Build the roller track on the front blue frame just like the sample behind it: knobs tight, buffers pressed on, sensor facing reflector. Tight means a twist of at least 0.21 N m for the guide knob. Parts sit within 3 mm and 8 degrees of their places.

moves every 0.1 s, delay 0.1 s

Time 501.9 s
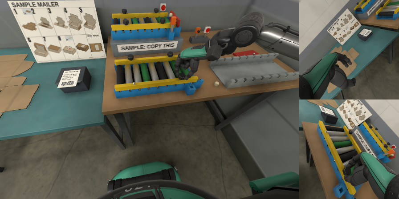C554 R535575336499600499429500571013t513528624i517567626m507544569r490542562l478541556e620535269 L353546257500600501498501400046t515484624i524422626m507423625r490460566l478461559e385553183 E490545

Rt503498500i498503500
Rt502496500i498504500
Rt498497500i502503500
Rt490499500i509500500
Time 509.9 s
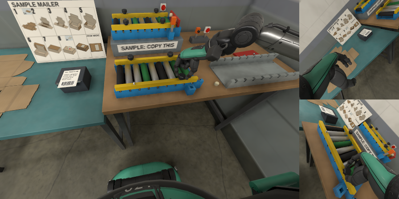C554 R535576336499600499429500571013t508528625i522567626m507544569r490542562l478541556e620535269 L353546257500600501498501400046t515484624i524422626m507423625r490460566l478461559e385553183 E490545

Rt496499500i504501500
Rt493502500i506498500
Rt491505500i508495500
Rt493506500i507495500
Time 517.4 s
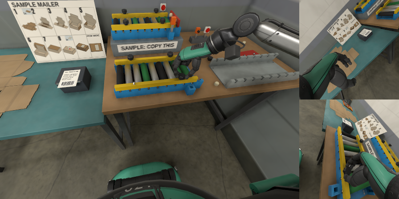C554 R535576336500600500407500538022t515528624i524565625m506565625r491540563l479539556e618536272 L353546257500600501498501400046t515484624i524422626m507423625r490460566l478461559e385553183 E490545

Rm500485494r500500497l500500498
hold
R499499500500503499500r500500497l500500498
R499499500500507500500
R499499500500509500500r499501498l500501498
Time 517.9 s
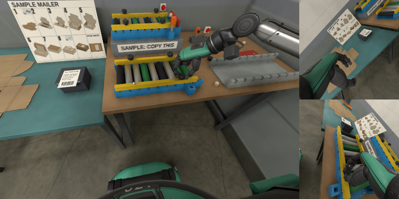C554 R535576336500600500409500541022t515528624i524564625m506565625r491540559l479540553e618536272 L352546257500600501498501400046t515484624i524422626m507423625r490460566l478461559e385553183 E490545

R499499500500509500500
R499499499500509500500
R499499499500509500500t504531488r500501499l500501499
R500499500500510500500
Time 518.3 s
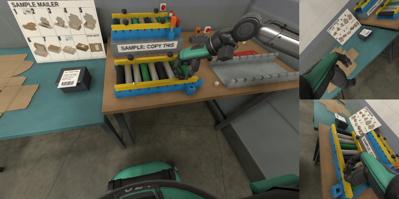C554 R535576336500600500415500553021t514528624i524564625m506565625r490541558l479541552e619536270 L352546257500600501498501400046t515484624i524422626m507423625r490460566l478461559e385553183 E490545

R499499500500510500500
R499499500500509500500t505531488r500501499
R500499500500509500500
R500500500500509500500
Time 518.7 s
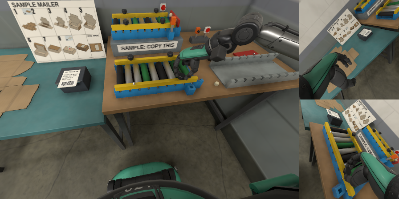C554 R535576336500600500424500565021t514528624i524564625m506565625r490542557l478541551e620536270 L352546257500600501498501400046t515484624i524422626m507423625r490460566l478461559e385553183 E490545

R499500500500509500500
R499499500500509500500
R499499500500509500500
R499499500500509499500
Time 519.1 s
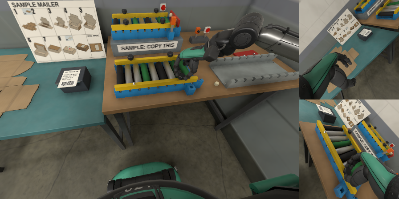C554 R535576336499600500433500575021t514528624i524564625m506565625r490542556l478541551e620535269 L352546257500600501498501400046t515484624i524422626m507423625r490460566l478461559e385553183 E490545

R499499500500509499500
R499499500500509500500
R500499500500509500500
R499499500500509500500
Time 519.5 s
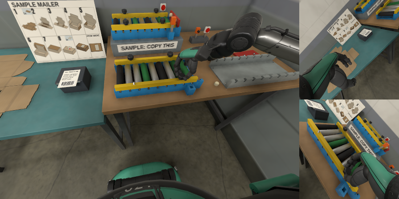C554 R535576336500600500444500583021t514528624i524564625m506565625r490542556l478541551e619536270 L352546257500600501498501400046t515484624i524422626m507423625r490460566l478461559e385553183 E490545

R499499500500510500500
R499499500500510500500t506531487r499501499
R499499500500509500500
R499499500500509500500
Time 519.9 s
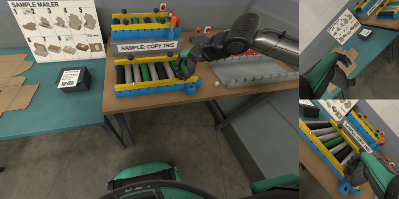C554 R535576336500600500457500590021t514528624i524564625m506565625r490542556l478541551e619536271 L352546257500600501498501400046t515484624i524422626m507423625r490460566l478461559e385553183 E490545

R499499500500509500500e498498505
R499499500500509500500
R499499500500509499500
R499499500500509499500
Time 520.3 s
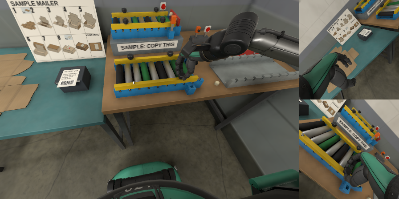C555 R535575336500600500470500595021t515528624i524564625m506565625r489543556l478541551e618535273 L353545257500600501498501400046t515484624i524422626m507423625r490460566l478461559e385553183 E490545

R499499500500509500500
R499499500500509500500
R499499500500509500500
R499499500500509500500
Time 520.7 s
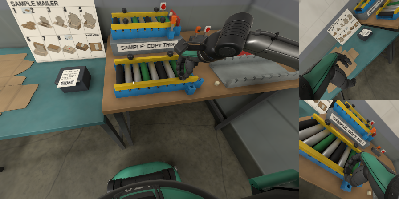C555 R535575336500600500483500599021t515528624i524564625m506565625r489543556l478541551e617536275 L353545257500600501498501400046t515484624i524422626m507423625r490460566l478461559e385553183 E490545

R499499500499509500500
R499499500499509499500
R498499499500509499500
R498499499500509500500t506530488i497486495m500485493r500501500
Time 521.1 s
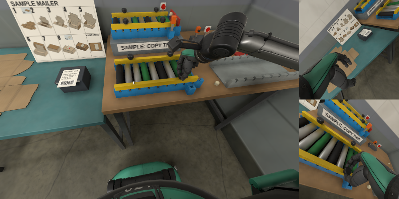C555 R535575336500600500497500600021t515528624i524564625m506565625r489543556l478541551e615537278 L353545257500600501498501400046t515484624i524422626m507423625r490460566l478461559e385553183 E490545

R499499499500509500500
R499499499500509500500
R498499499499509500500
R498499499499509500500
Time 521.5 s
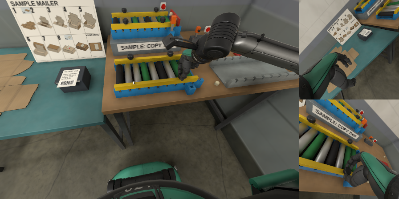C555 R535575336500600501511499599021t516529624i524564625m506565625r490543556l478541551e612538281 L353545257500600501498501400046t515484624i524422626m507423625r490460566l478461559e385553183 E490545

R498499499500509499500
R498499499500509499500
R499499499499509500500
R499499500499509500500
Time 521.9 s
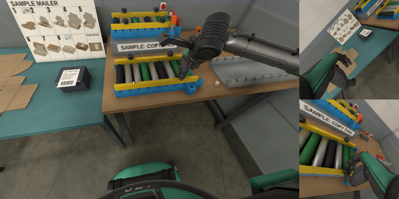C555 R535575336500600500525500597021t516529624i524564625m506565625r490543556l478541551e609539285 L353545257500600501498501400046t515484624i524422626m507423625r490460566l478461559e385553183 E490545

R499499500500509500500
R499499499500509500500
R499499499500509500500
R498499500499509499500
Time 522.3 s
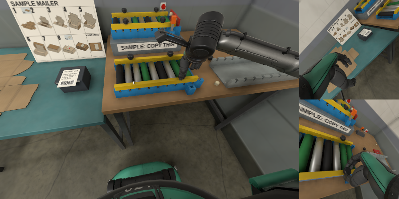C555 R535575336500600500538500593021t516529624i524564625m506565625r490543556l478541551e607540288 L353545257500600501498501400046t515484624i524422626m507423625r490460566l478461559e385553183 E490545

R498499499499509499500
R498499499500509500500e492497507
R498499500500509500500e493494506
R498499499499509500500e493495507
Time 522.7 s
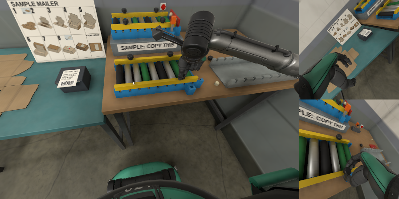C555 R534575336500600501550499586021t516529624i524564625m506565625r490543556l478541551e603541291 L352545257500600501498501400046t515484624i524422626m507423625r490460566l478461559e385553183 E490545

R499499499499509500500e493496507
R499499500499509500500e493495507
R499499499500509500500e493492506
R498499499500509500500e494488506
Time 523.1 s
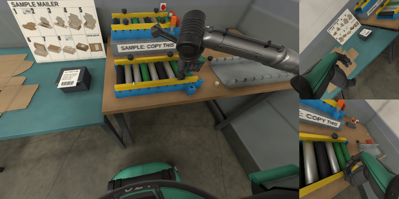C555 R535575336500600500562500579021t516529624i524564625m506565625r490543556l478541551e601538293 L353546257500600501498501400046t515484624i524422626m507423625r490460566l478461559e385553183 E490545

R498499499499509500500e493485506
R498499500499509500500e493484506
R498499500499509500500e494484506
R498500499500509500500e493486505
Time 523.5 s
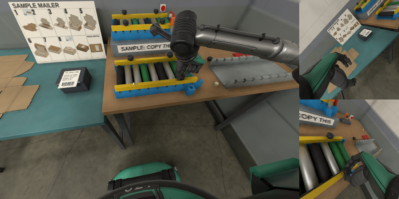C554 R534576336500600500572500569021t516529624i524564625m506566625r490543556l478541551e598533296 L352546257500600501498501400046t515484624i524422626m507423625r490460566l478461559e385553183 E490545

R498500499500509500500t504529489i497485495m499484493e493487505
R498499500499506500500e495490503
hold
hold
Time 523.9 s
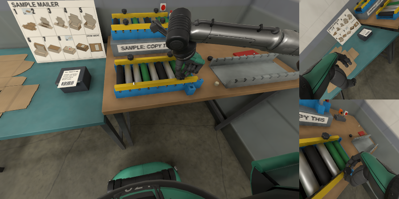C554 R534576336500600500579500561021t516529624i523565625m505566625r490543556l478541551e596528298 L352546257500600501498501400046t515484624i524422626m507423625r490460566l478461559e385553183 E490545

R499500499
Rt503524492i498486496m501485494
Rt501511498i499494499m501494498
Rt500499500i500501500m499500500
Rm499501500
Rt500499499i500501499m499501499
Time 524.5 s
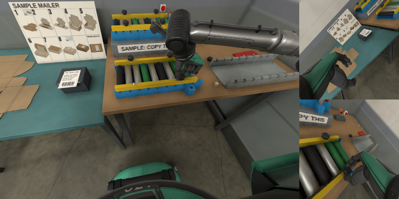C554 R534576336500600500579500561023t516528624i523566626m505567625r490543556l478541551e596528298 L352546257500600501498501400046t515484624i524422626m507423625r490460566l478461559e385553183 E490545

Rt500498500i500501500m500501500
Rt500495500i500504500m500503500
Rt500490500i500510500m501510500r500500503l500499504
Ri500511500m502511499r500498506l500499503
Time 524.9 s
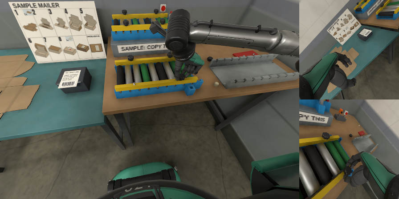C554 R534576336500600500579500561029t515526624i523569625m504570625r490543556l478541551e596528298 L352546257500600501498501400046t515484624i524422626m507423625r490460566l478461559e385553183 E490545

Rt500495500i500505500m502505500r501496505l501497504
Rm501499500r500498505l501499504
Ri500498500r500499504l501499504
R500499500500499500500r500501503
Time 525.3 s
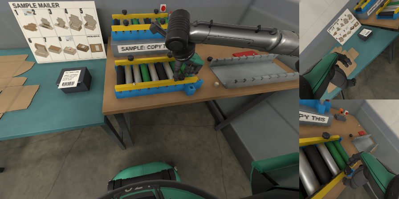C554 R534576336500600500579500561045t515518624i523578625m506578625r490540562l479539556e596528298 L352546257500600501498501400046t515484624i524422626m507423625r490460566l478461559e385553183 E490545

R500499500500489500500r500500502l500500502e508491494
R500499500500475500500e518488486
R501499499500468500500e524495480
R501499499500466500500e526501477
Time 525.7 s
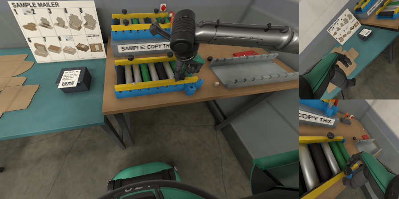C554 R534576336500600500567500575044t515517624i523576625m506576625r490540566l479539559e599525295 L353546257500600501498501400046t515484624i524422626m507423625r490460566l478461559e385553183 E490545

R500500499500466501500e526505475
R500501499500466501500
R501500500500466501500
R501499500500466501500
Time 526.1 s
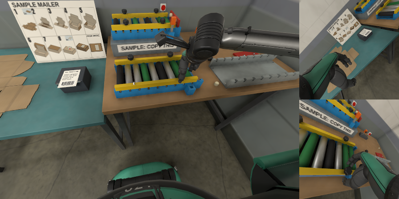C554 R534576336500600499521501598044t515517624i523576625m506576625r490540566l479539559e610526285 L353546257500600501498501400046t515484624i524422626m507423625r490460566l478461559e385553183 E490545

R500499500500466501500
R500499500501467501500
R501500500500467501500
R501500500500466501500
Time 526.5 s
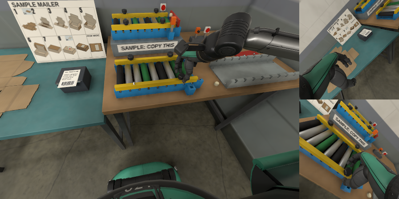C554 R534575336501600500471500596044t515517624i523576625m506576625r490540566l479539559e618529274 L353546257500600501498501400046t515484624i524422626m507423625r490460566l478461559e385553183 E490545

R500500501500466501500
R500500501500466501500
R500500500500466501500
R501500500500467501500
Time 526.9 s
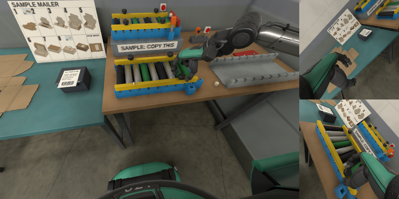C554 R534575336500600500428500569044t515517624i523576625m506576625r490540566l479539559e620530270 L353546257500600501498501400046t515484624i524422626m507423625r490460566l478461559e385553183 E490545

R501500500500466500500e494497511
R500499501500467500500
R499499501500478500500
R500500500500491500500
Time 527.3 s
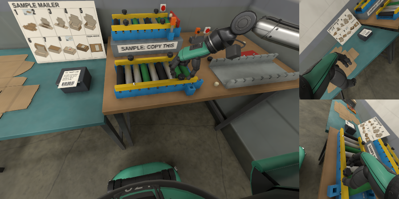C554 R534576336500600500403500526044t515517624i523576625m506576625r490540566l479539559e618530274 L352546257500600501498501400046t515484624i524422626m507423625r490460566l478461559e385553183 E490545

hold
hold
Rt500501500i500499500m500499500
Rt500504500i500495500m500495500
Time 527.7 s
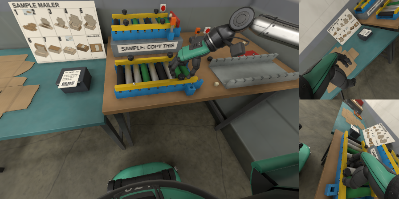C554 R534576336500600500402500518044t515517624i523576625m506576625r490540566l479539559e617530275 L352546257500600501498501400046t515484624i524422626m507423625r490460566l478461559e385553183 E490545

hold
Rt500504500i500495500m500495500
Rt500503500i500495500m500495500
Rt500503500i500495500m500495500
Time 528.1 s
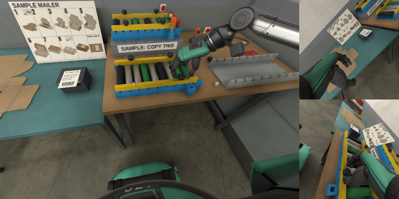C554 R534576336500600500402500518034t515522624i523571625m506571625r490540566l479539559e617530275 L352546257500600501498501400046t515484624i524422626m507423625r490460566l478461559e385553183 E490545

Rt500503500i500495500m500495500
Rt500499500i500495500m500495500
Ri500495500m500495500
Ri500495500m500495500
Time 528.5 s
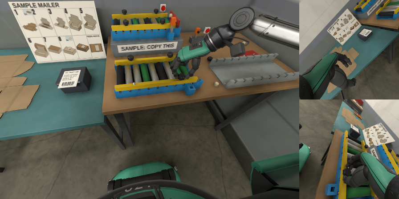C554 R534576336500600500402500518027t515522624i523564625m506564625r490540566l479539559e617530275 L352546257500600501498501400046t515484624i524422626m507423625r490460566l478461559e385553183 E490545

Ri500495500m501500500
Rt500504500i500498499m500498499
Rt501517497i499493498m500493497r500500498l500500498
Rt502524494i498490496m499488495r500500497l501500497
Ri498489496
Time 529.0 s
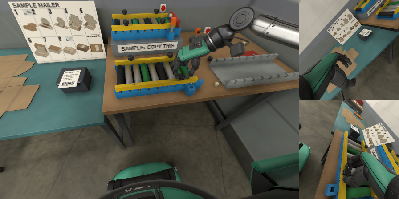C554 R534576336500600500402500518024t516523624i524561625m506563625r490540565l479539559e617530275 L352546257500600501498501400046t515484624i524422626m507423625r490460566l478461559e385553183 E490545

Rt501523494i498487496m499487495r500500497l501501497
R500500500500503500500r500500497
R500500500500507500500t501523493i498488496l500500498
R501501500500509500500r500500497l500500498
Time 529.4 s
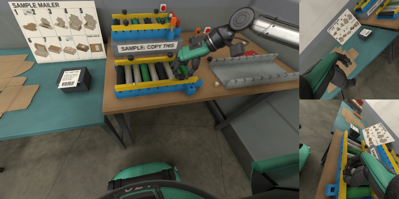C554 R534576336500600500402500520022t516524624i524560625m506562625r490540561l479540555e617530275 L352546257500600501498501400046t515484624i524422626m507423625r490460566l478461559e385553183 E490545

R501501500500509500500
R501500500500509500500t502526492i498487495m500486494r500501497l500501498
R500500500500509500500t503529490i498486494m499484493l500501498
R500501500500509500500t504532489i497484494m499483492
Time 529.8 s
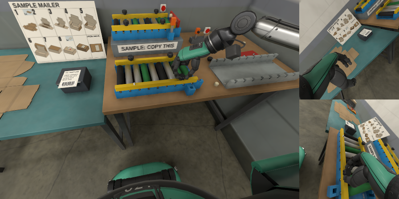C554 R534576336500600500405500533022t514524624i524560625m506562626r490540558l479540553e618530273 L352546257500600501498501400046t515484624i524422626m507423625r490460566l478461559e385553183 E490545

R501501500500509500500t504531489i497486494r500501499l500501499
R501500500500509500500t503524492i498489496m500486494l500501499
R501500501500509500500t503527491i498487495m499485493r500501499
R501500500500510500500t504530489i498485494m499483492r499501499
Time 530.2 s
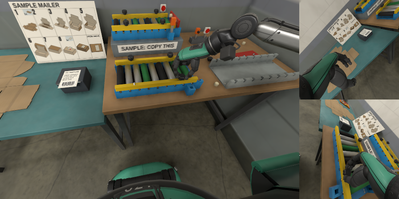C554 R534576336500600500411500545021t514525624i524560625m506562626r490541557l478541551e619530271 L353546257500600501498501400046t515484624i524422626m507423625r490460566l478461559e385553183 E490545

R501500500500510500500t504532489i497485494
R501500500500509500500r500501499
R501500500500509500500
R501500500500509500500r500501500
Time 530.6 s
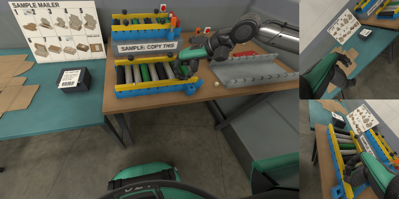C554 R534576337500600500418500558021t515525624i524560625m506562626r490542556l478542551e620530270 L353546257500600501498501400046t515484624i524422626m507423625r490460566l478461559e385553183 E490545

R501500500500509500500
R501500500500509500500
R501500500500509500500
R501500500500509500500
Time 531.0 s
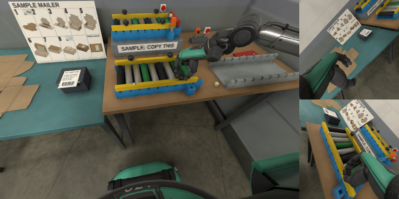C554 R534576337499600500427499568021t515525624i524560625m506562626r490543556l478542551e620530270 L352546257500600501498501400046t515484624i524422626m507423625r490460566l478461559e385553183 E490545

R501500500500510500500
R501500500499510499500
R501500500499509499500
R501500500500509500500
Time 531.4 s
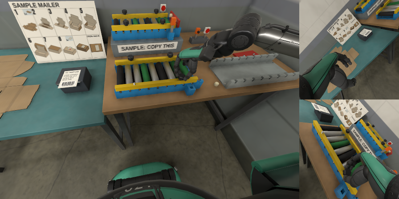C554 R534576337500600500437500578021t515525624i524560625m506562626r490543556l478542551e620530270 L353546257500600501498501400046t515484624i524422626m507423625r490460566l478461559e385553183 E490545

R501500500500509500500
R501500499500509500500t503530489
R501500499500509500500
R501500499500509500500t504531488m500482491
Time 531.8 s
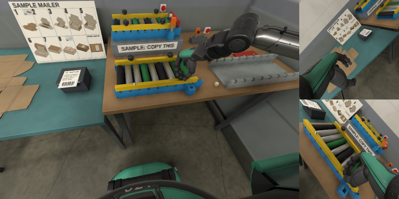C554 R534576337499600500448500586021t515525624i524560625m506562626r490543556l478542551e620530271 L353546257500600501498501400046t515484624i524422626m507423625r490460566l478461559e385553183 E490545

R501500499500510499500
R501500499500510499500
R501500499499509500500e498496504
R501500499499509500500
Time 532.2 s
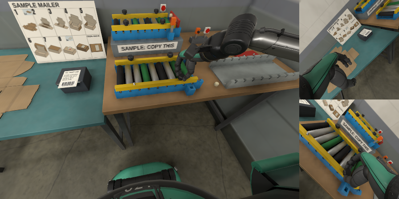C554 R534576337500600500461500592021t514525624i524560625m509563626r490543556l478542551e619530272 L352546257500600501498501400046t515484624i524422626m507423625r490460566l478461559e385553183 E490545

R501500499500509500500
R501500499500509500500
R501500499500509499500t506531489m496481491
R501500499499509499500
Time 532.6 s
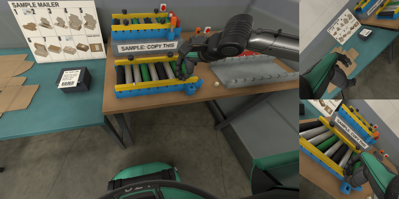C554 R534576337499600500474499597021t514525624i524560625m509563626r490543556l478542551e618529274 L353546257500600501498501400046t515484624i524422626m507423625r490460566l478461559e385553183 E490545

R501500499499510500500
R501500499500510500500
R501500498500509500500t507531489
R501500498499509500500
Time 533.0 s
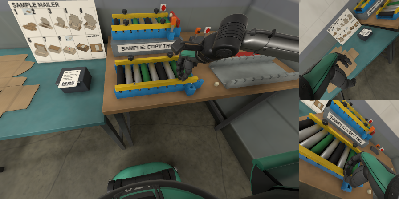C554 R534576337499600500488499599021t514525624i524560625m506563626r490543556l478542551e616528276 L353546257500600501498501400046t515484624i524422626m507423625r490460566l478461559e385553183 E490545

R501500499499509499500
R501500498499508499500
R501500498500505500500
R501500498500504500500
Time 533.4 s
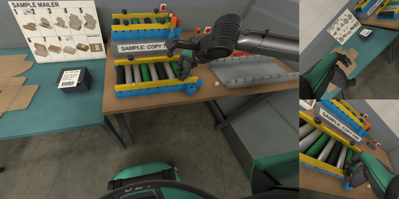C554 R535576337500600500500500600021t514526624i524560625m506563626r490543556l478542551e614528279 L353546257500600501498501400046t515484624i524422626m507423625r490460566l478461559e385553183 E490545

R501500498499504500500
R501500498499503500500
R501500498499503499500
R500500498499503499500
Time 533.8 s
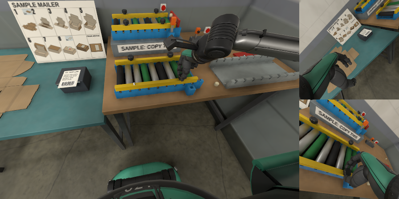C554 R535576337499600500505500600021t514526624i524560625m505563626r490543556l478542551e614528280 L353546257500600501498501400046t515484624i524422626m507423625r490460566l478461559e385553182 E490545

R500500498500503500500
R501500498500504500500
R501500498499504500500
R500500498499503500500e497496503
